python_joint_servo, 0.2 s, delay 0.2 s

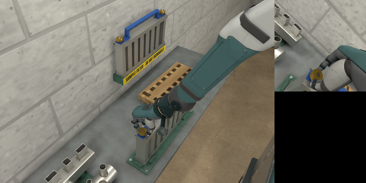R joints 91 29 127 -13 0, 70 -487 199, 0 1 -100, 0 -100 -1, 11, tips 16 29 125, 16 66 125, 6 45 69. Torso joints 803. Base. Camera 500 -213 844, -61 -42 -67, -58 82 0
arm.servo_j([1.580, 0.499, 2.221, -0.219, -0.007])
arm.gripper.move(0.011)
arm.move_thumb(0.016, 0.029, 0.125)
arm.move_index(0.016, 0.066, 0.125)
arm.move_middle(0.006, 0.045, 0.069)
torso.move(0.803)
base.move(0.000, 0.000, 0.000)

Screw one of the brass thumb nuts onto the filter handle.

arm.servo_j([1.581, 0.498, 2.221, -0.217, -0.007])
arm.gripper.move(0.018)
arm.move_thumb(0.012, 0.024, 0.124)
arm.move_index(0.020, 0.070, 0.125)
arm.move_middle(0.006, 0.045, 0.068)
